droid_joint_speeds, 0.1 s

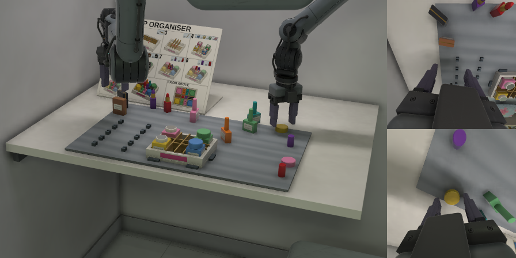R joints 69 38 -125 95 -43 -20 -49, 356 -239 42, 0 -1 -100, -22 98 -1, 56. L joints 8 1 4 91 3 -99 -45, 477 284 133, 0 0 -100, -61 -79 0, 66. Torso joints 585. Base. Camera -1319 312 767, 90 -14 -40, -14 -99 3

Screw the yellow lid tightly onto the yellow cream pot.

[-0.05, -0.03, -0.01, -0.05, 0.04, 0.00, -0.02, 0.40, 0.00, 0.00, 0.00, 0.00, 0.00, 0.00, 0.00, 0.29, 0.000, 0.000, 0.000, 0.00]
